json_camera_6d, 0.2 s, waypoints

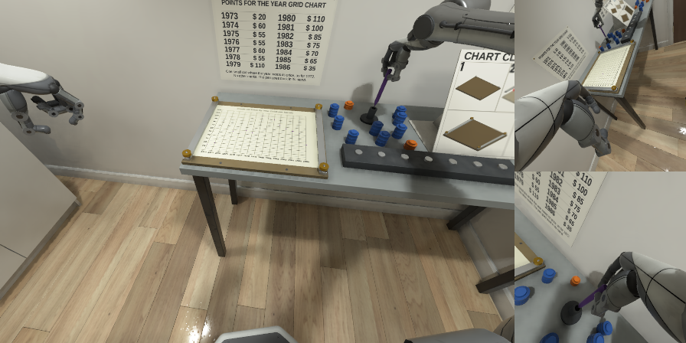R 425 -307 728, -3 64 76, -13 -76 64, 0, tips 18 39 122, 19 63 124, 7 48 68, -11 47 60. L -422 -95 482, -1 67 74, -78 46 -43, 20, tips 16 -25 122, 17 -76 123, 7 -47 80, -11 -44 71. Base. Camera 1274, 0 -67 -74
{"right": {"position": [0.425, -0.307, 0.728], "rotation": [-0.992, 0.080, -0.100, -0.125, -0.761, 0.636], "gripper": 0.000, "thumb": [0.018, 0.039, 0.122], "index": [0.019, 0.063, 0.124], "middle": [0.007, 0.048, 0.068], "ring": [-0.011, 0.047, 0.060]}, "left": {"position": [-0.422, -0.095, 0.482], "rotation": [0.630, 0.578, -0.518, -0.776, 0.464, -0.427], "gripper": 0.020, "thumb": [0.016, -0.025, 0.122], "index": [0.017, -0.076, 0.123], "middle": [0.007, -0.047, 0.080], "ring": [-0.011, -0.044, 0.071]}, "base": [0.000, 0.000, 0.000]}

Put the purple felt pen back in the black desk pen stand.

{"right": {"position": [0.425, -0.296, 0.740], "rotation": [-0.992, 0.079, -0.102, -0.126, -0.761, 0.636], "gripper": 0.000, "thumb": [0.022, 0.050, 0.118], "index": [0.021, 0.053, 0.119], "middle": [0.007, 0.048, 0.068], "ring": [-0.011, 0.047, 0.060]}, "left": {"position": [-0.423, -0.095, 0.482], "rotation": [0.630, 0.577, -0.519, -0.776, 0.465, -0.426], "gripper": 0.020, "thumb": [0.015, -0.025, 0.122], "index": [0.017, -0.076, 0.123], "middle": [0.007, -0.047, 0.080], "ring": [-0.011, -0.043, 0.071]}, "base": [0.000, 0.000, 0.000]}
